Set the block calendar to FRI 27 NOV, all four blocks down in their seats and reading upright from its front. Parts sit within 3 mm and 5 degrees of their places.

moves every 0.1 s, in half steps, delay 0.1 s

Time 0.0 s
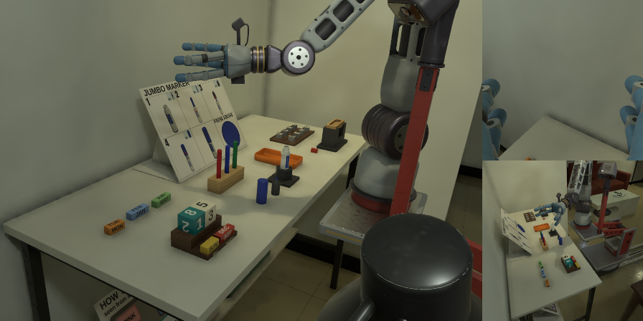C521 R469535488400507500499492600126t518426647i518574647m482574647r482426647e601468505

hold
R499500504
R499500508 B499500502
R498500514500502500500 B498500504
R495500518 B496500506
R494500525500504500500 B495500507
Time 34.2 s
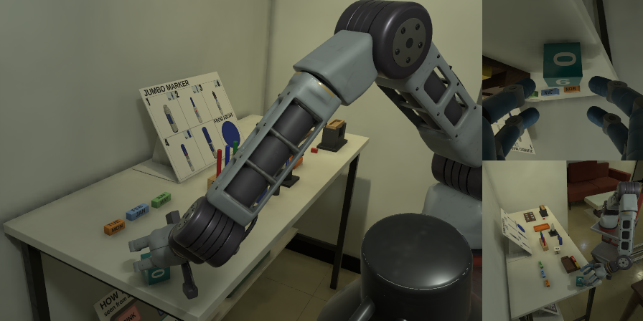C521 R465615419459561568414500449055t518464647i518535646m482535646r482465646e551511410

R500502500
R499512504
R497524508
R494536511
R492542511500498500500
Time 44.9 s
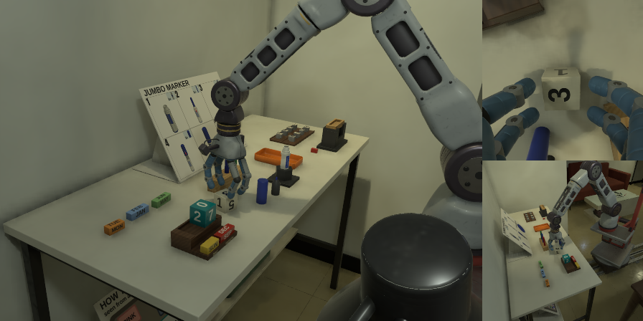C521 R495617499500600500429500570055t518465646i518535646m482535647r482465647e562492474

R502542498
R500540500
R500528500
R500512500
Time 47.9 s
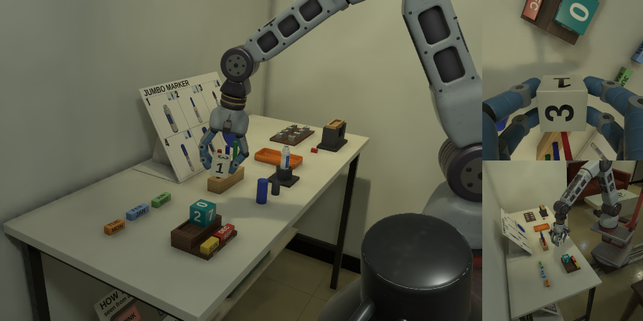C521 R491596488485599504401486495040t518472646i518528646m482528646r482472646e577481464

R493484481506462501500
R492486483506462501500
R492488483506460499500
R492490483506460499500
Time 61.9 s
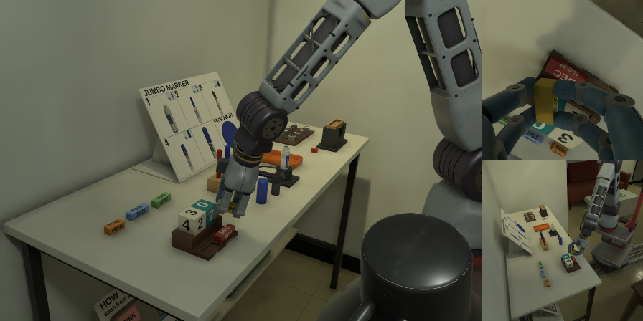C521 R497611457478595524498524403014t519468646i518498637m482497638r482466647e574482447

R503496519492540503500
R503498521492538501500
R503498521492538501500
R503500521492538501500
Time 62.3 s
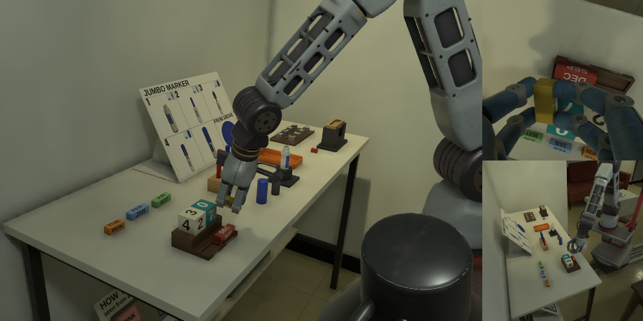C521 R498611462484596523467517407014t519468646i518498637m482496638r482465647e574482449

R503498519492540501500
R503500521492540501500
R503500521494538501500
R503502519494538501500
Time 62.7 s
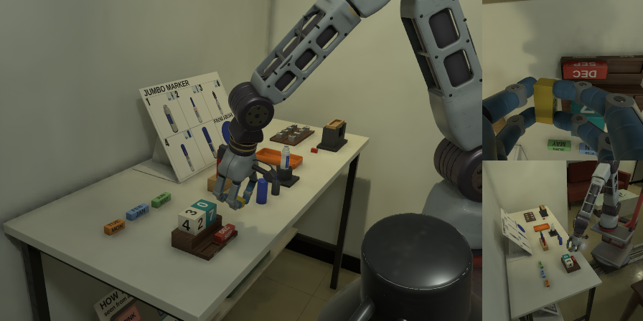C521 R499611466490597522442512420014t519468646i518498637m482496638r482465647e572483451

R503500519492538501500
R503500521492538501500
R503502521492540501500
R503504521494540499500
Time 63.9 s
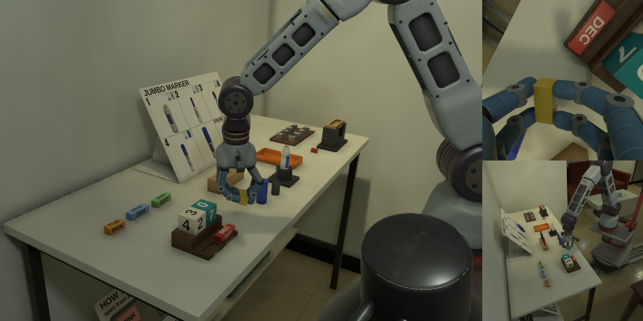C521 R501613477505600509401506488014t519468646i518498637m482496638r482465647e568486460

R503508521494538497500
R503510521494538497500
R503510521493538495500
R503512521493540495500
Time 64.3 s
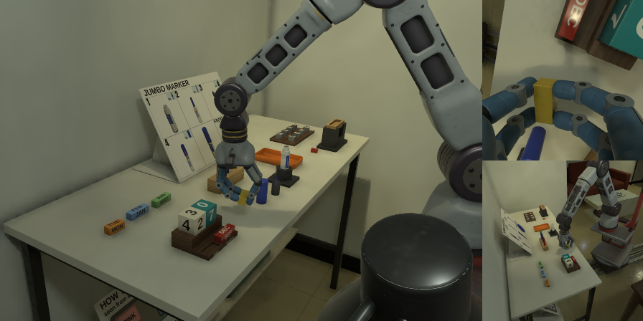C521 R502615482509600501402509519014t519468646i518498637m482496638r482465647e565488465

R503514521493540495500
R501514520493538495500
R503518521493538493500
R503522521493538491500
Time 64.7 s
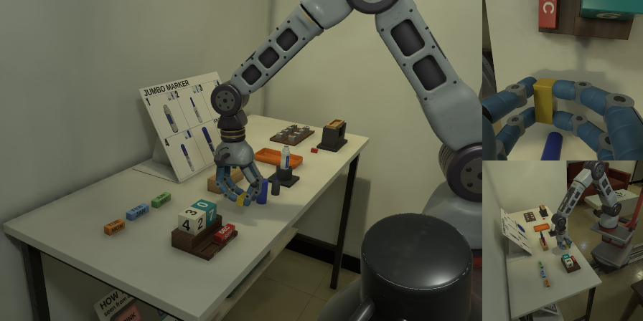C521 R503618486512599494410514542014t519468646i518498637m482496638r482465647e563491469

R503526523493538491500
R503534521491536491500
R502540516493528491500
R501544510495518491500
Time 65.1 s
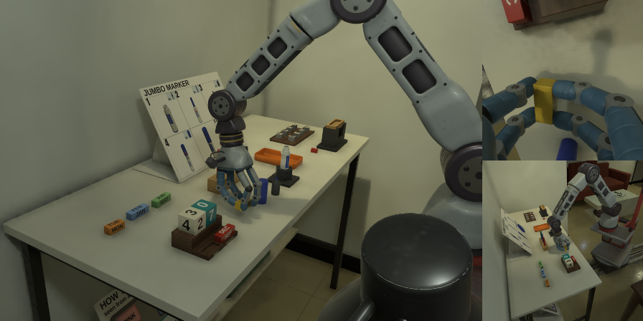C521 R504625490517597484428523565014t519468646i518498637m482496638r482465647e557497477

R501538504497510493500
R500528502
R500514500
R500506500
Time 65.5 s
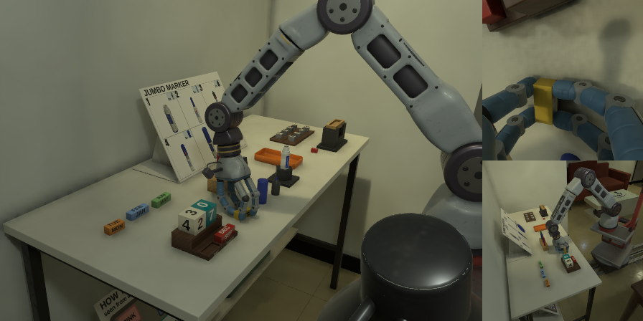C521 R504631491519596481432526568014t520467646i518498637m482495637r482465647e553502479

Rt498500501i500494499m500498498
Rt497500501i500492498m500498497
Rt499501501i500493498r500506499
Rt501502499i500499499m500499500r500502500
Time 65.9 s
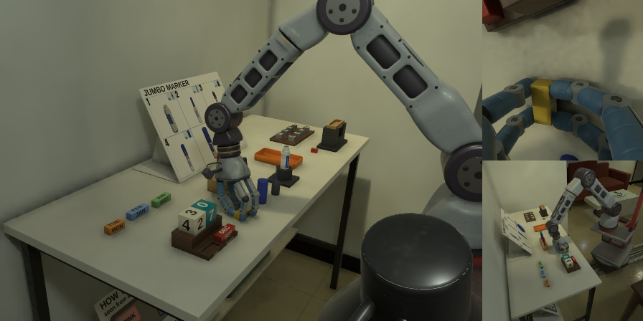C521 R504631491519596481432526568015t517464648i518495637m482496636r482465647e553502479

Ri500503500m500500501r500499500
Rt501502499
Rt501501499i500503500m500501501r500499500
Ri500502500r500499500
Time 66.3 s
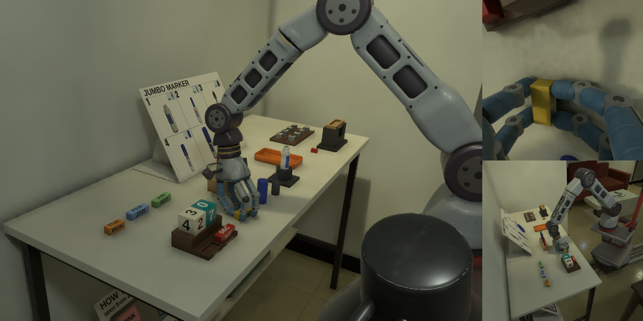C521 R504631491519596482431526568017t519464647i518498637m482496637r482463647e553502479

Rt501498500i500504500m500503501r500497500
Rt500494500i500514504m500514504r500494499
Rt499490500i500525507m500525507r500491499
Rt499489500i500532508m500532507r500489499
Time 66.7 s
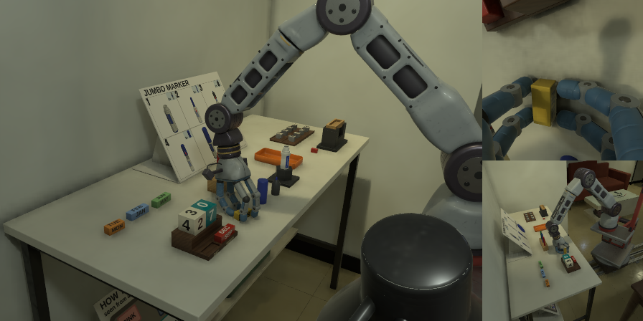C521 R504631491519597482431526568029t520461646i518506639m482503639r482459647e553502479

Rt499491500i500538507m500538506r500491500
Rt500495500i500540505m500543504r500495500
Rt500499500i500541503m500543502r500499500
Rt500501500i500541501m500542501r500501500
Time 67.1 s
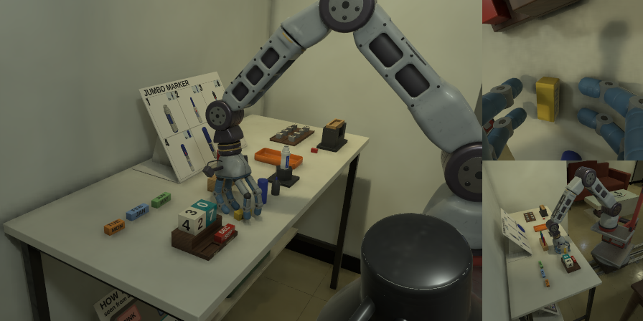C521 R504629490518597482431525568062t519451646i518529643m482530643r482450646e554500478

R500516502t500502500i500539500m500539500r500502500
R500502502t500503500i500538499m500537499r500503500
R500484502498500498500t500503500i500534498m500534498r500503500
R500470498498504502500t500503500r500503500
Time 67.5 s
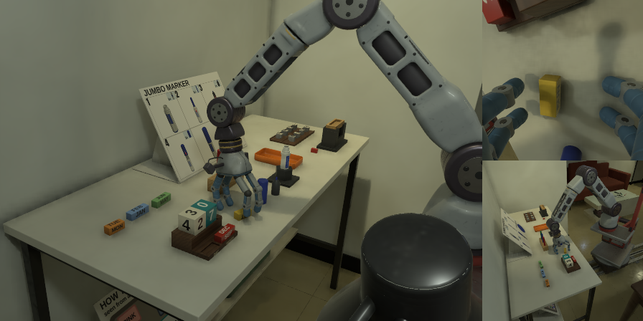C521 R504627491517597483431524568088t519453646i518557645m482558645r482452646e556499477

R501460494499510506500i500497501m500495502r500503500
R502464488504520515500i500479503m500478503r500503500
R502476484507526521500i500475503m500475503
R501484482507530523500m500483501
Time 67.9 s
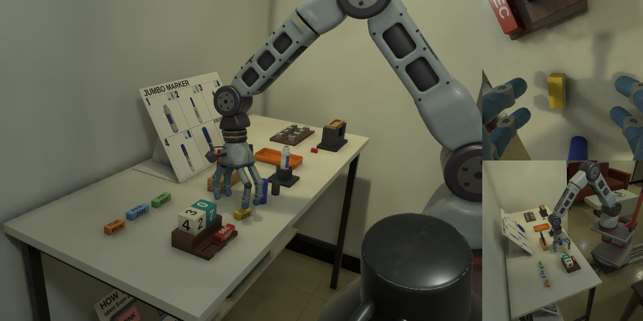C521 R504619489505599484438515577082t519456646i518553646m482552646r482455646e564491474

R501488482507530523500i500491501m500492501
R501492480507530523500
R503492480507532523500
R501494480505532523500i500499500m500499500
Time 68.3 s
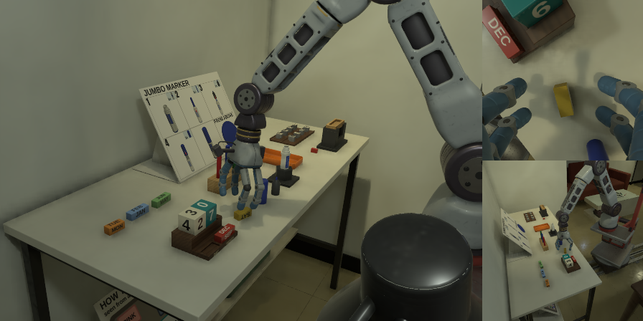C521 R503618485488599489453504588073t519455646i518545647m482545647r482456646e570486471

R501494478505530523500
R501496478507530523500
R501496478507532523500
R499498478507532523500
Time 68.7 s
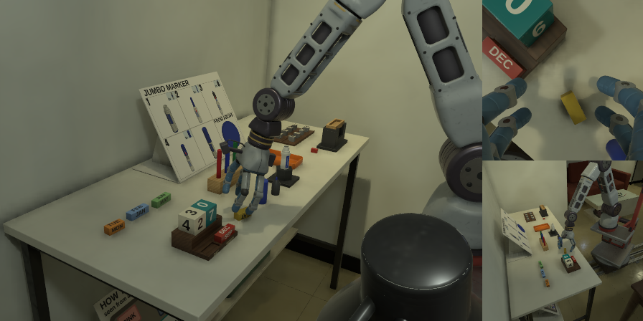C521 R503616480468595500478492597072t519455646i518544647m482544647r482456646e577481465

R501498478505530523500
R501498480505524521500
R501498482503520519500
R499500482501518518500
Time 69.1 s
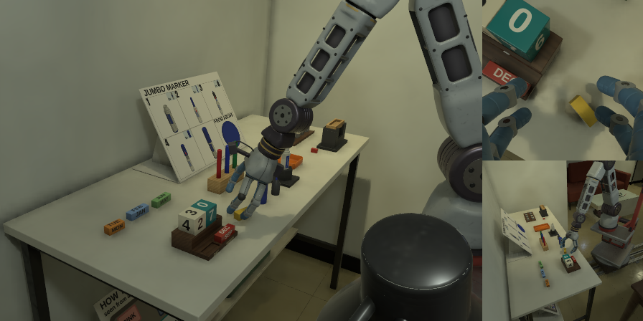C521 R503616476455589511498487599072t519455646i518544647m482544647r482456646e579479460

R499500480499520520500
R499502478500524524500
R500502476502526529500
R500502472502524531500
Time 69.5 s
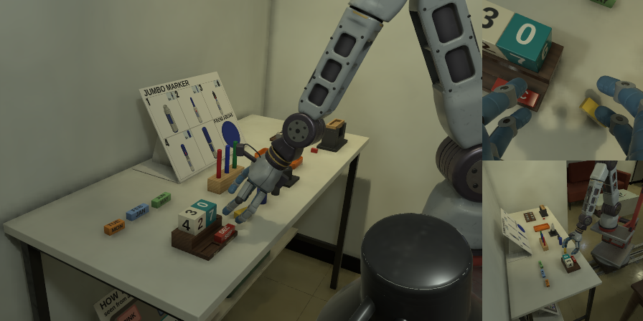C521 R502616472443580520517488598072t519455646i518544647m482544647r482456646e578480456

R500502472502524531500
R500504472504522531500
R498506469505520533500
R498506469507520535500
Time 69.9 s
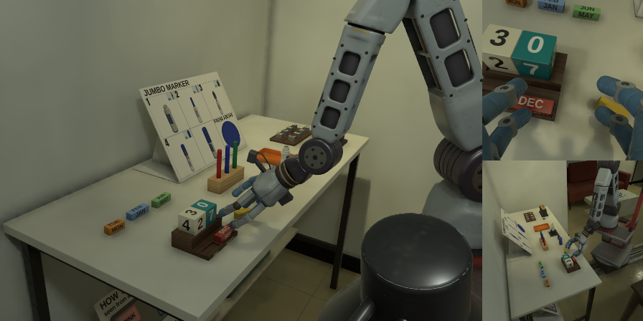C521 R502616466430564532535492593072t519455646i518544647m482544647r482456646e570484448

R498508469509518536500
R498508469509514536500
R498508469511510536500
R498510471511508536500
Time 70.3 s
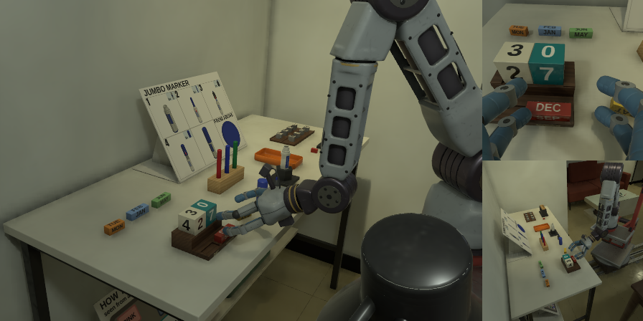C521 R501617460420543543546497589072t519455646i518544647m482544647r482456646e557495434

R498512475510506530500
R498512484509504524500
R499508492506502513500
hold
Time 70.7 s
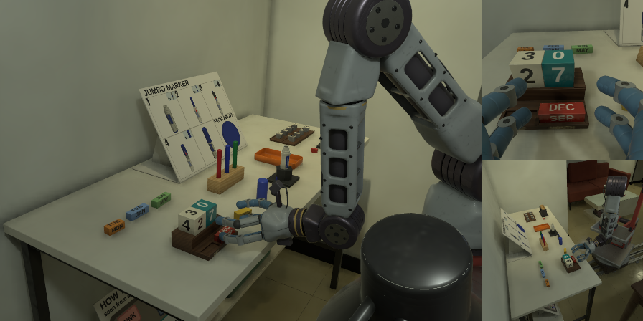C521 R501618457416526547549500587072t519455646i518544647m482544647r482456646e548507425

hold
hold
R496506501
R491512505
R489518506
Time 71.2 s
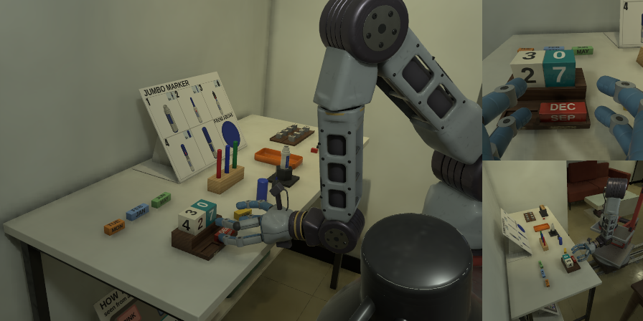C521 R500619457416526548549500587072t519455646i518544647m482544647r482456646e547508424

R487518508
R487516508
R489510506
hold
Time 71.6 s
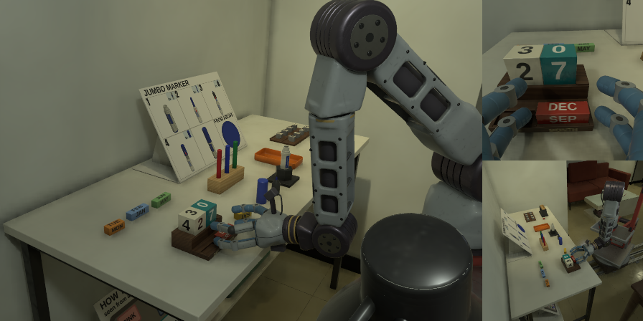C521 R498622458416526548549500587072t519455646i518544647m482544647r482456646e544511426

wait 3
Rt500502500i500498500m500498500r500502500
Rt500506500i500495500m500495500r500505500
Rr500505500
Rt500505500i500495500m500495500r500505500
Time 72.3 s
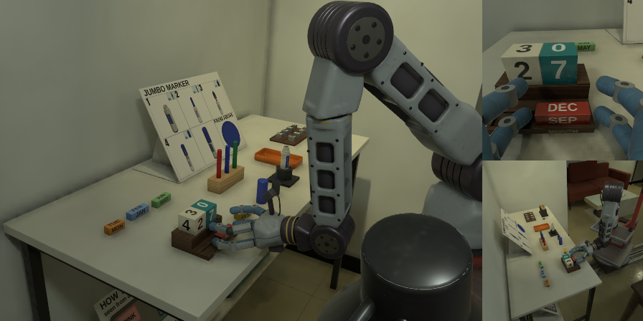C521 R497623459416526548549500587066t519459646i518541647m482542647r482459646e543512426

Rt500505500i500495500m500495500r500505500
Rt500505500i500495500m500495500r500505500
Rt500502500
Rt500509498i500486497m500484497r500516497
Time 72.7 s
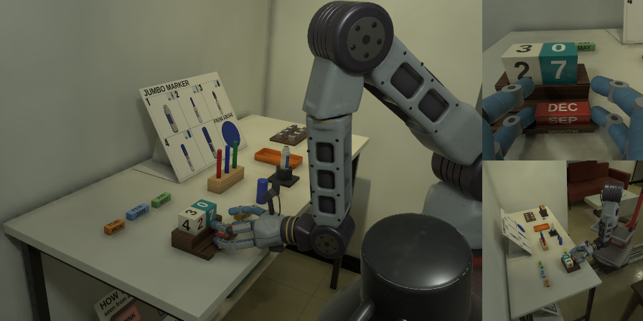C521 R497623459416526548549500587056t519464646i518536647m482538647r482462647e543512426

Rt500516497i500476494m500474494r500526494
Rt500514497m500474494r500526494
R500498500t500493502i500510502m500497500r500503500
R504480499500500502500
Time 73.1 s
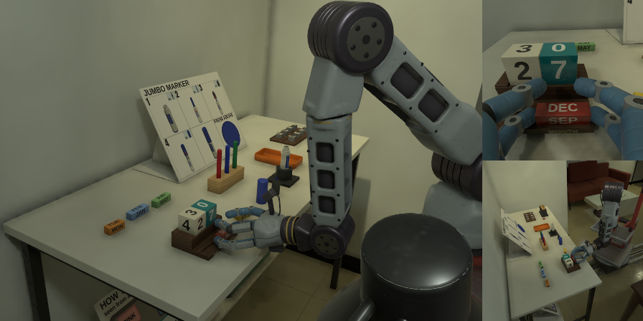C521 R497623459416526548549500587022t519478644i518516642m482536646r482464646e543512426

R506458499498500502500i500517504m500496500r500504500
R503438507486500500500m500495500r500505500
R497430518474500498500m500494500r500506500
R494438527466502495500m500493500
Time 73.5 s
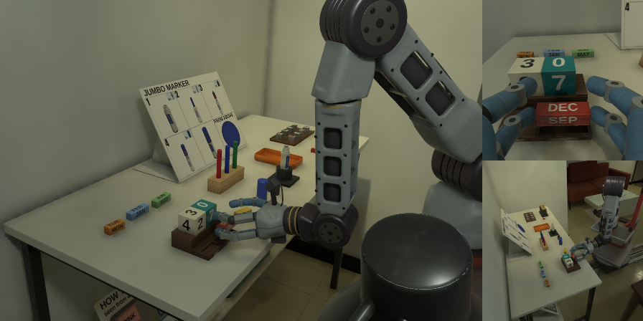C521 R498613459416529546549506587051t519466647i518533647m482537647r482463647e554498433

R489452533465502491500r500507500
R487464536466500485500m500492499r500508499
R486470538466498483500
R484476542469498479500m500491499r500509499
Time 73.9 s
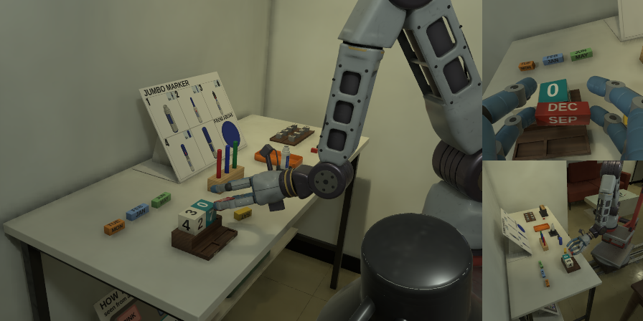C521 R495604466419546537551523583051t519466647i518534647m482537647r482463647e572483447

R483480544469496477500m500491498r500509499
R481486546474496474500m500490498r500510499
R481492546478494471500
R481498546483492467500m500490498r500511498
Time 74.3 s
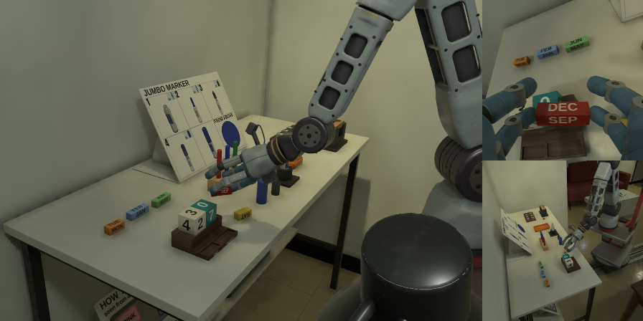C521 R492601475428565524554531578051t519466647i518534647m482537647r482463647e583477456

R481502544485492465500m500489498r500512498
R484506540489492466500
R485508536490492470500m500488498r500512498
R485510532490490470500r500513498
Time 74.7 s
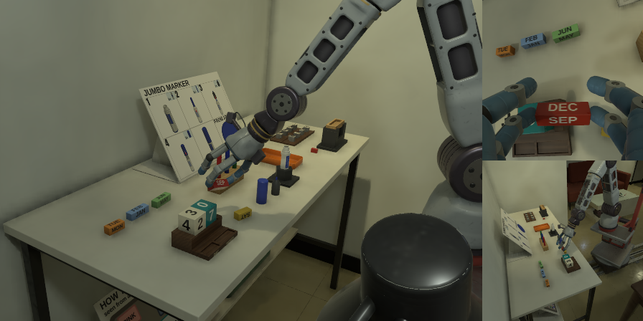C521 R489602483443581514556526579051t519466647i518534647m482537647r482463647e583478461

R483516534489488468500m500487498
R483520536489488466500r500514497
R481526536491488464500m500486498
R481530534495488465500r500515497
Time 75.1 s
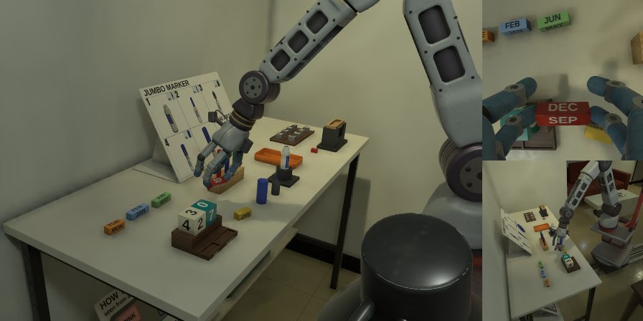C521 R486605490462592504555519581051t519466647i518534647m482537647r482463647e576482467

R483538532497490465500m500485497
R485546530497490463500m500484497r500515497
R486560526497492463500r500516497
R487566520498492469500
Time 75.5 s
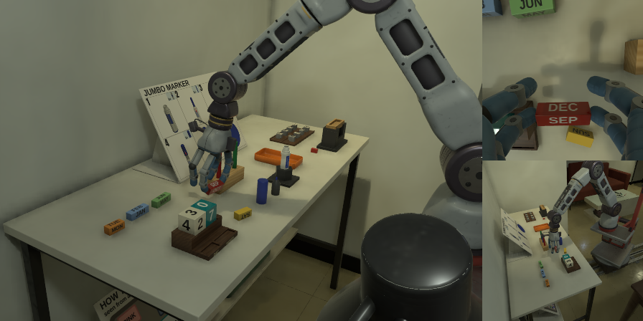C521 R483613497487599499552508585051t519466647i518534647m482537647r482464647e562492473

R492564511499496480500m500483497
R495552505499498490500r500517497
R493536503m500482497
R493520503r500518497
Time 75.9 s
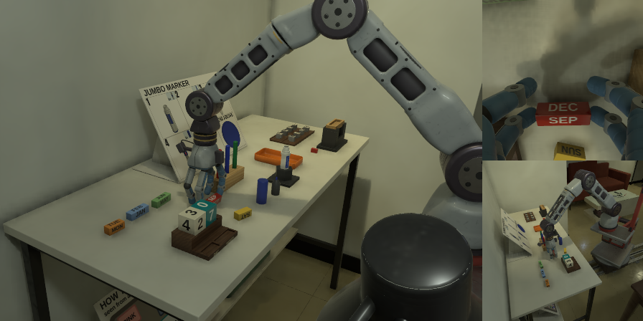C521 R482626500504600497550500587051t519466647i518534647m482537647r482464647e550505477

R498510502500500500500m500481497
hold
R500502500m500480496r500519496
hold
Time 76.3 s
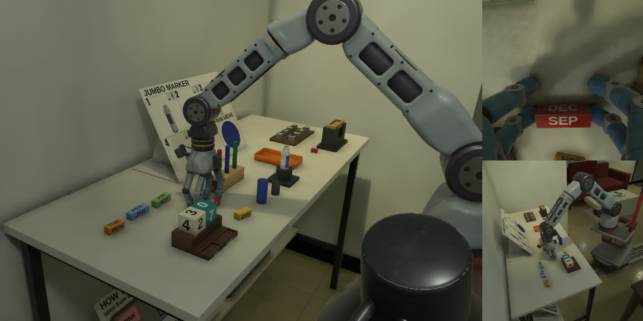C521 R481629500504600497549500587051t519466647i518534647m482536647r482464647e548507478

Rr500519496
Rm500481496
Rr500519497
Rm500481496
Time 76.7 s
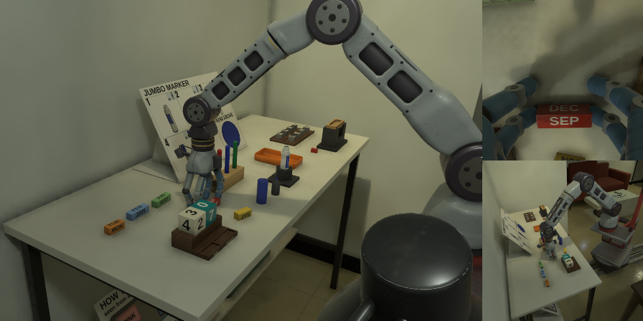C521 R481629500504600497549500587051t519466647i518534647m482534646r482465646e548507478

hold
hold
hold
Rr500519496
hold
hold
Rr500520496
hold
Rm500480496
hold
hold
hold
hold
hold
hold
hold
hold
Rr500521496
hold
Rm500479496
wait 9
Rm500478496
hold
hold
Rm500478495
Rt500498500i500502500m500480495r500520496
Rt500495500i500505500m500484496r500516497
Rt500492500i500509500m500488497r500512498
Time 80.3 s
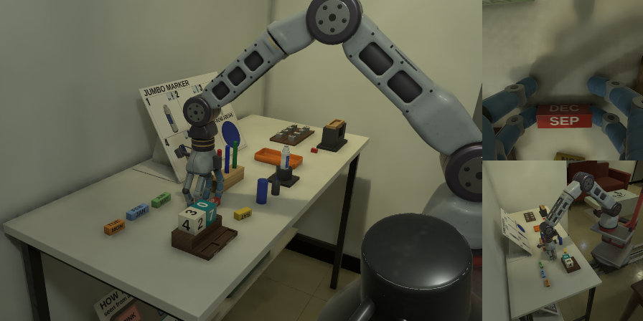C521 R481629500504600497549500587052t519466647i518534647m482534647r482465647e548506478

Rt500490500i500511500m500493498r500507499
Rt500489500i500512500m500499499r500501499
Rt500491500i500510500m500503500r500496500
Rm500506500r500493500
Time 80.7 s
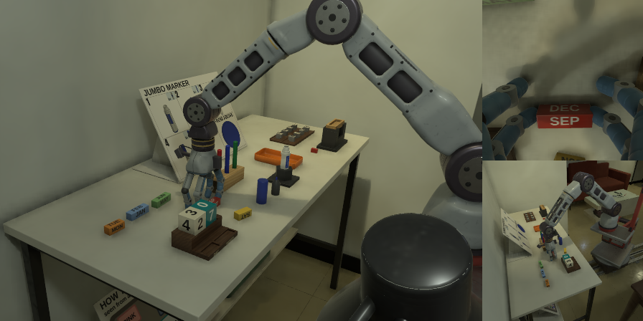C521 R481629500504600497549500587078t519453647i518547647m482536646r482464646e548507478

Rm500508501r500492501
Rm500510500r500489500
Rm500510500r500491500
Rr500493500
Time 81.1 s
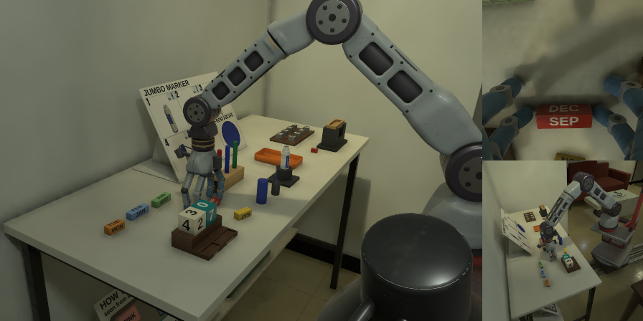C521 R481629500504600497549500587085t519449647i518551647m482545647r482454647e548507478

Rr500496500
Rm500502500
hold
R500496500
R500478500
